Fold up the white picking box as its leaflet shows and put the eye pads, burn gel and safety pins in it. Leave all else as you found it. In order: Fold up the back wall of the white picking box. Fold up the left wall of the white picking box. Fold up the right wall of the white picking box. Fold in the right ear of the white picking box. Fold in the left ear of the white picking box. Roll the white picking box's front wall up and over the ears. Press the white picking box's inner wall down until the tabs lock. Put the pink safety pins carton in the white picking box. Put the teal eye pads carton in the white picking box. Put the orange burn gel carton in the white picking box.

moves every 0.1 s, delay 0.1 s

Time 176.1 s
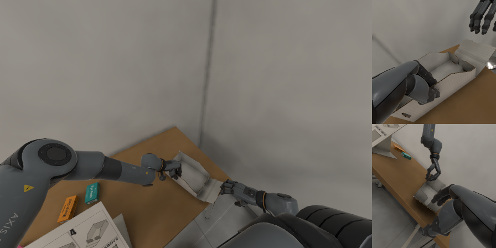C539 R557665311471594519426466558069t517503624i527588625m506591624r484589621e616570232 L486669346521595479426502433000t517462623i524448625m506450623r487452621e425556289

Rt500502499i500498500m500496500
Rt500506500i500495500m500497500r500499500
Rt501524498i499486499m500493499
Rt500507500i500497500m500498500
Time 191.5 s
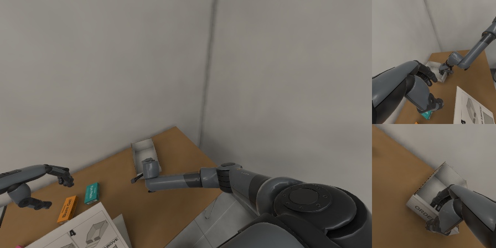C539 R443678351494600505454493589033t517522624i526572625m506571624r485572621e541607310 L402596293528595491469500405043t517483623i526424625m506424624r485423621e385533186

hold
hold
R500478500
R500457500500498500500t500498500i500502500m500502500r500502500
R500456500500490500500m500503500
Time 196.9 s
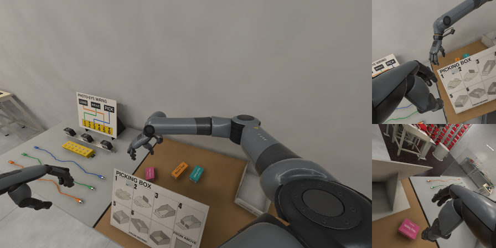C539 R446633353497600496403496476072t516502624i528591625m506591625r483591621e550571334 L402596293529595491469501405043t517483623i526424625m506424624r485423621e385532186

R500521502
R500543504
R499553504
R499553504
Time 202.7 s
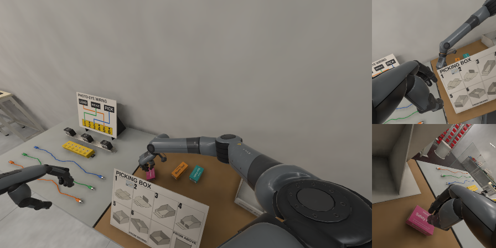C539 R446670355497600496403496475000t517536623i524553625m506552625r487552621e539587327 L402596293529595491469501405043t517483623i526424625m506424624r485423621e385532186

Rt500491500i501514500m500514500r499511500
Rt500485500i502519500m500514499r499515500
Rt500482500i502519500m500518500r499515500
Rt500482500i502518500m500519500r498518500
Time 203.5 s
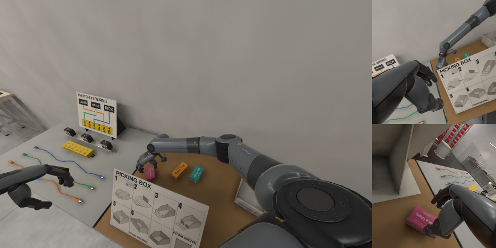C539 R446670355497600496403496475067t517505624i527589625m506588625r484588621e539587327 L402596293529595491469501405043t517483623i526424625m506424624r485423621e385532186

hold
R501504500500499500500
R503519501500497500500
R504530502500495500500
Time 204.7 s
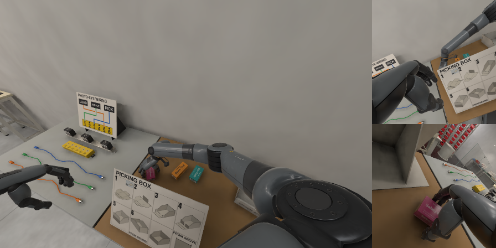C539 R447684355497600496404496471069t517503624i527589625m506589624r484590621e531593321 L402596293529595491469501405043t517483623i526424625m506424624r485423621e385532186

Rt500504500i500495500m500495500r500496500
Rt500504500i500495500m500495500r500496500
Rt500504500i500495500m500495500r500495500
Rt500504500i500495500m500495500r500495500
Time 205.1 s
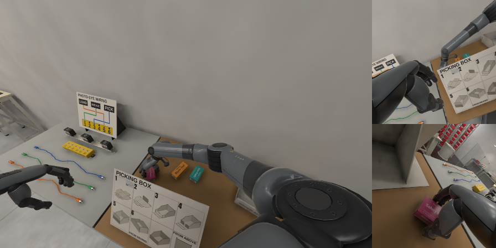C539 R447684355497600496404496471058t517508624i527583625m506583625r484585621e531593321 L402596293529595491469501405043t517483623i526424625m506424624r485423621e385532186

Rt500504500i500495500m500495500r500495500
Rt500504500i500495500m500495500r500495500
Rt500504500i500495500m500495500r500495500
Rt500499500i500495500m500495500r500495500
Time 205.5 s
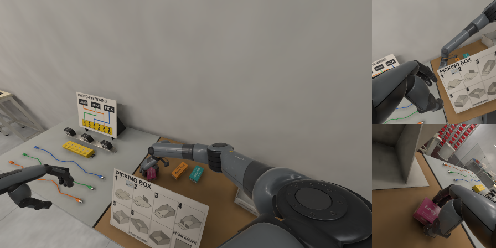C539 R447684355497600496404496471048t517512624i526578625m506577625r485578621e531593321 L402596293529595491469501405043t517483623i526424625m506424624r485423621e385532186

Rt500504500i500498500m500499500r501494500
Rt501513499i500496499m500499499
Rt501521497i500493499m500498499
Ri499492499m500496499r500496499
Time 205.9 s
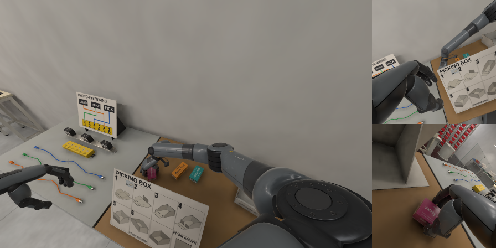C539 R447684355497600496404496471046t517513624i526576625m506576624r485574622e531593321 L402596293529595491469501405043t517483623i526424625m506424624r485423621e385532186

Rt501520497i499489498m500493499
Ri499488498
hold
hold
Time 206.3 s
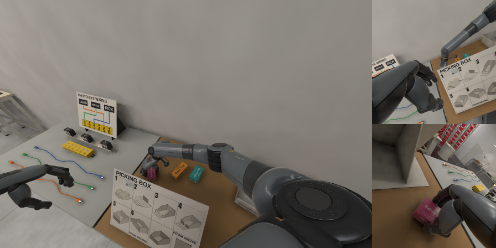C539 R447684355497600496404496471044t517514624i526576625m506575625r485574621e531593321 L402596293529595491469501405043t517483623i526424625m506424624r485423621e385532186

hold
hold
R500499501
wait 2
R499497499
R499494499
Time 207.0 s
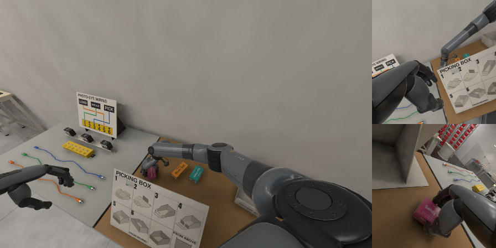C539 R447683355497600496404496471044t517514624i526575625m506575625r485574621e531593322 L402596293529595491469500405043t517483623i526424625m506424624r485423621e385532186

R500488500
R500481501e511490509
R499472500e513485512
R498467500
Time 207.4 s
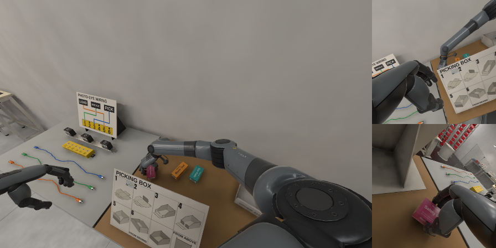C539 R446675355497600497404496471044t517514624i526576625m506575625r485574621e536589325 L402596293529595491469501405043t517483623i526424625m506424624r485423621e385532186

R499479500
R499493500
R500499500
hold
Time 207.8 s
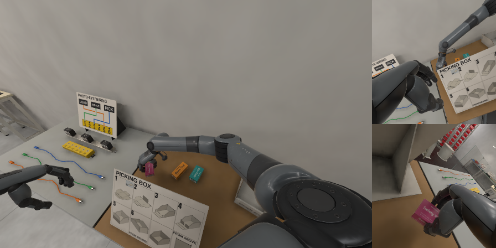C539 R446670355497600496405496471044t517514624i526576625m506575625r485574621e538587327 L402596293529595491469500405043t517483623i526424625m506424624r485423621e385532186

R504499500500502500500
R524496500500511500500
R545493499500520500500
R556489498500524500500
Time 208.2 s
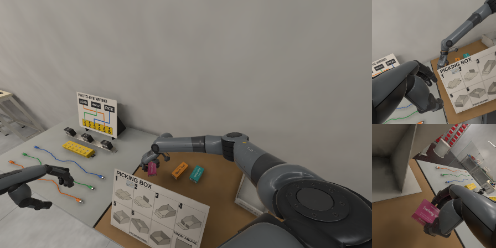C539 R456668355497600497401497486044t517514624i526576625m506575625r485574621e553585328 L402597293529595491469501405043t517483623i526424625m506424624r485423621e386532186

R556487497500525501500
R553486498500525501500
R551486498499525500500
R551487498499526500500
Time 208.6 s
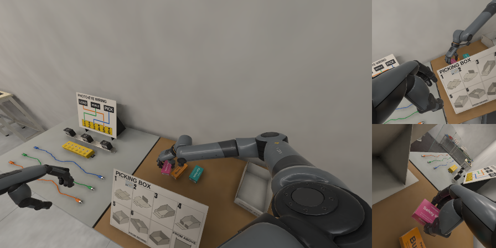C539 R482661353495600498404496529044t517514624i526576625m506575625r485574621e580581322 L402596293529595491469501405043t517483623i526424625m506424624r485423621e385532186

R553488498500526500500
R554488501500525500500t500520496
R553488504500525500500
R553489504500525499500
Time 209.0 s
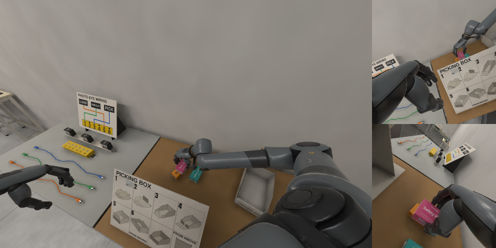C539 R502656353494600500420495559044t516514624i526575625m506575625r485574621e599578308 L402596293529595491469501405043t517483623i526424625m506424624r485423621e385532186

R554489502500526499500
R553488502500526499500
R553487502500525499500
R554487501500526499500e518465480
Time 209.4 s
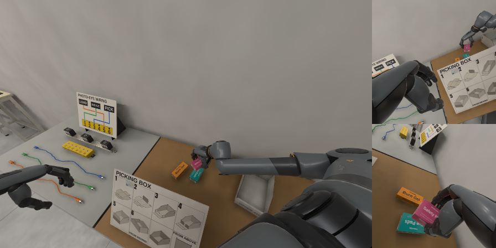C539 R524651353495600502448496585044t516514623i526575625m506575625r485574621e611568296 L402597293529595491469501405043t517483623i526424625m506424624r485423621e385532186

R555489501500526500500
R555490500500525500500
R555490498500525499500
R551493497500525499500e490437505
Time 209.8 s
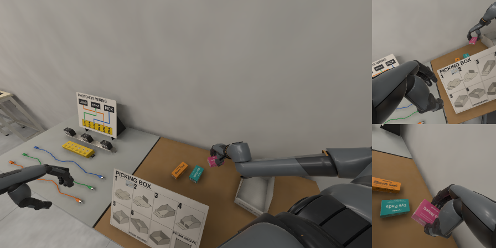C539 R547646353496600503484496599044t516514623i526575625m506575625r485574621e615547289 L402596293529595491469500405043t517483623i526424625m506424624r485423621e385532186

R546496495500524499500e472431521
R546500493500522499500e468442520
R549505490500520500500e477463510
R551508487500519500500
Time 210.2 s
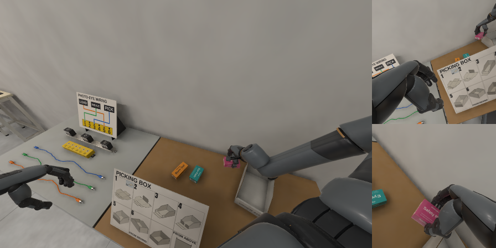C539 R567646350498600505517496598044t516514623i526575625m506575625r485574621e605523296 L402597293529595491469500405043t517483623i526424625m506424624r485423621e385532186

R550510483499519500500
R550512480500519500500
R548513479500518499500
R543517481499517499500
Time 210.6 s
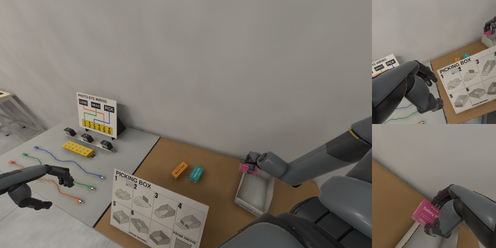C539 R588651342499600505544496590044t516514623i526575625m506575625r485574621e604521295 L402596293528595491469501405043t517483623i526424625m506424624r485423621e385532186

R537521485500515500500t502520497i499490498
R523516490500509500500
R509506496
hold
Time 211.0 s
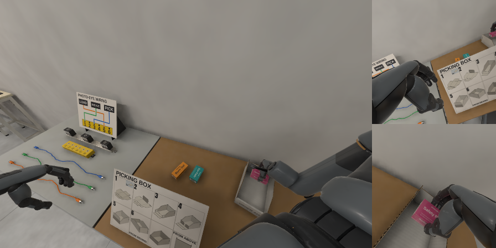C539 R598658338499600505556496583044t517514623i526575625m506575625r485574621e607526293 L402596293528595491469500405043t517483623i526424625m506424624r485423621e385532186

hold
hold
R500500500
R502506500
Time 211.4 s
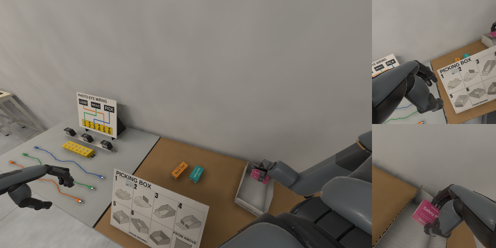C539 R599658338500600505556496583044t517514623i526575625m506575625r485574621e608526293 L402597293529595491469501405043t517483623i526424625m506424624r485423621e385532186

R506521498
R507532498
R504535499
R501532500
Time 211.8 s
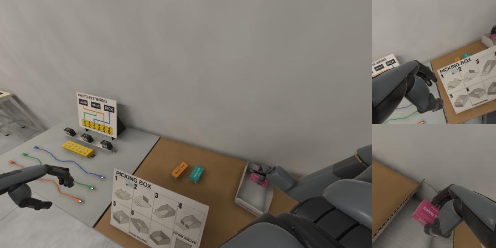C539 R600671337499600504556497583044t517514623i526575625m506575625r485574621e615541289 L402596293528595491469501405043t517483623i526424625m506424624r485423621e385532186

R499529499
R499525499
R500518499
R501511499t501512499i500494499m500497499r500498500
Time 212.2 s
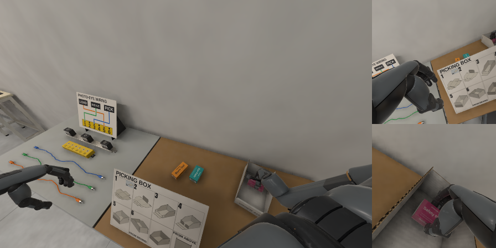C539 R601681337500600505556496583044t517514623i526575625m506575625r485574621e618554284 L402596293529595491469501405043t517483623i526424625m506424624r485423621e385532186

R501505500t500502500i500499500m500499500r500499500
Rt500499500i500501500m500501500r500501500
Rt500499500i500502500m500502500r500502500
R500502500t500499500i500502500m500503500r500503500
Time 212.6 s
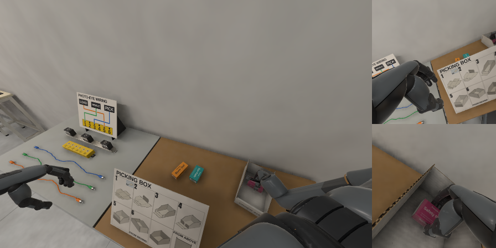C539 R601682337500600505556496583049t516511624i526577624m506576625r485575621e618556284 L402597293529595491469501405043t517483623i526424625m506424624r485423621e385532186

Rt500498500i500503500m500503500r500503500
Rt500495500i501507500m500508500r499509500
hold
Rt500499500
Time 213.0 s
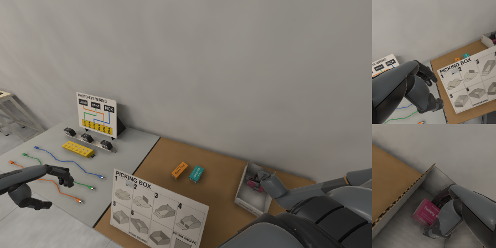C539 R601682337500600505556496583059t516508624i527583625m506583625r484583621e618556284 L402596293529595491469501405043t517483623i526424625m506424624r485423621e385532186

Ri500501500m500501500
R500500500t500502500
hold
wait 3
R501478500
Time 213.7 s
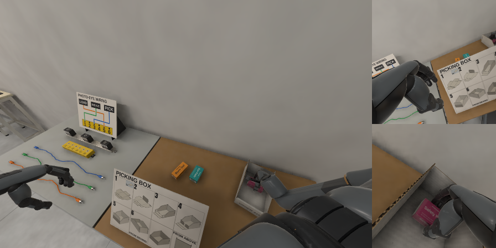C539 R601682337500600505556496583058t516509624i527584625m506584625r484584621e618556284 L402596293529595491469501405043t517483623i526424625m506424624r485423621e385532186

R500456501m500501500
R496451501500499500500
R489456501500497500500t500498500i500503500m500503500r500503500
R474466502500490500500t500496500i500505500m500504500r500504500
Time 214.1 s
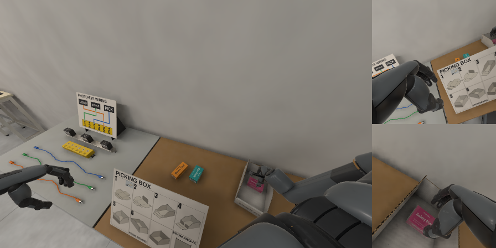C539 R599663338500600505554496584059t516509624i527584625m506585625r484585621e611533292 L402596293528595491469500405043t517483623i526424625m506424624r485423621e385532186

R459477503499482500500t500497500i500502500m500502500r500502500
R452486504499479500500t500493500i501506500m500506500r499506500
R452491504500478500500t500497500i500502500m500502500r500502500
R451496507500476500500t500495500i500505500m500505500r499505500
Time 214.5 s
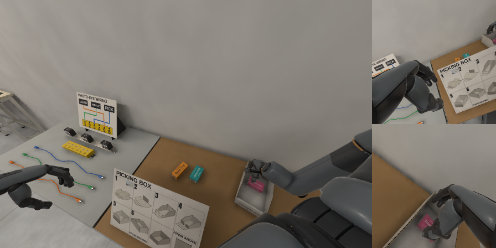C539 R583656338499600505532496595070t516504624i527590625m506590625r484590622e608527294 L402597293529595491469500405043t517483623i526424625m506424624r485423621e385532186

R449499510500473501500
R450501512500472501500
R451503513500471500500
R450505513500470500500
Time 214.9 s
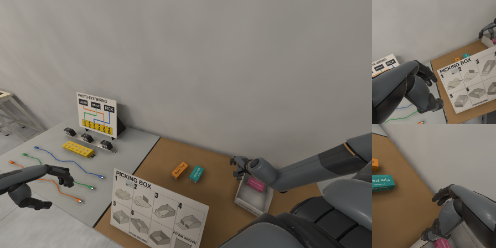C539 R559656343498600503485496599076t516500624i528593625m506593625r483593621e614539291 L402596293529595491469501405043t517483623i526424625m506424624r485423621e385532186

R448507512500470501500
R447508512500470501500
R446508513500470501500
R447507513501469500500
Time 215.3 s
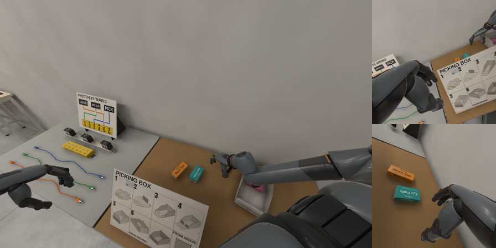C539 R540659347496600501448497585076t516500624i528593625m506593625r483593621e613558295 L402596293528595491469501405043t517483623i526424625m506424624r485423621e385533186

R450508512501470500500
R460517510500477500500
R471524508500484500500
R485516504501491500500
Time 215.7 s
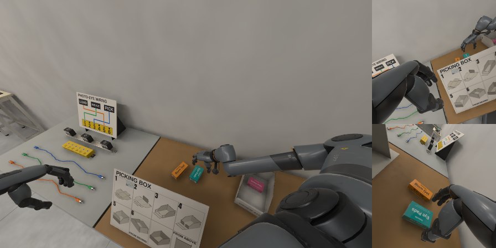C539 R521665352496600499419497558076t516500624i528593625m506593625r483593621e604567307 L402597293528595491469500405043t517483623i526424625m506424624r485423621e385532186

R496504501
R501500500
hold
R500502500
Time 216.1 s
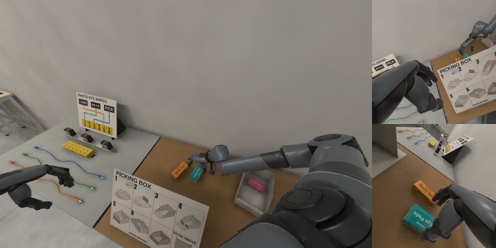C539 R518668353496600500416496554076t516500624i528593625m506593625r483593621e602568308 L402596293528595491469501405043t517483623i526424625m506424624r485423621e385532186

R500517500500499500500
R501533500
R501536499500499500500
R500528500
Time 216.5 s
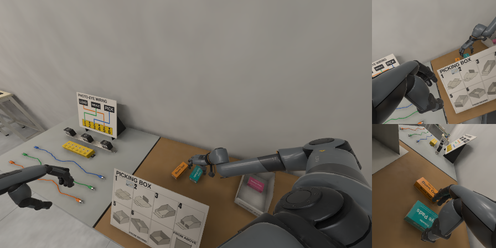C539 R519679353496600500415496553076t516500624i528593625m506593625r483593621e600577307 L402596293529595491469500405043t517483623i526424625m506424624r485423621e385532186

R500515500
R500505499
hold
Rt501502500i500497500m500497500r500498500
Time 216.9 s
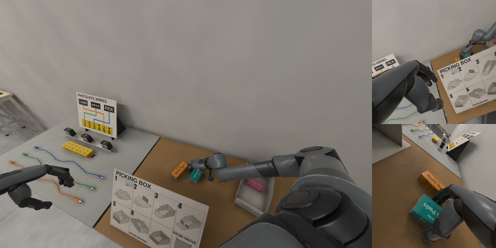C539 R519683353496600500415496553076t516500624i528593625m506593625r483593621e599580307 L402596293529595491469501405043t517483623i526424625m506424624r485423621e385532186

Rt501505500i499495500m500495500r500496500
Ri499495500m500495500
Rt500505500i499495500m500495500r500496500
Rt500505500i499495500m500495500r500496500
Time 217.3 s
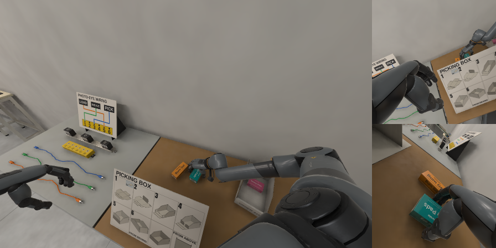C539 R519683353496600500415496553066t517505624i527587625m506588625r484589621e599580307 L402596293529595491469500405043t517483623i526424625m506424624r485423621e385532186

Ri499495500m500495500r500496500
Rt500504500i500495500m500495500r500496500
Rt500504500i500495500m500495500r500495500
Rt500504500i500495500m500495500
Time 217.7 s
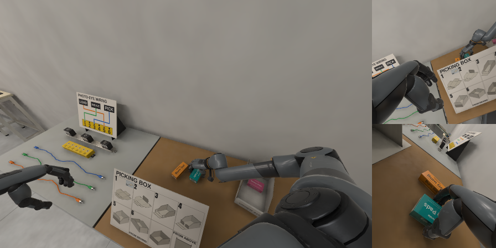C539 R519683353496600500415496553056t517509624i527582625m506582625r484585621e599580307 L402596293529595491469501405043t517483623i526424625m506424624r485423621e385532186

Rt500504500i500495500m500495500r500495500
R500499500t500499500i500501500m500498500r500495500
R500498501t500507500i500497500r501493500
R500496501t501515499i500494499m500498499
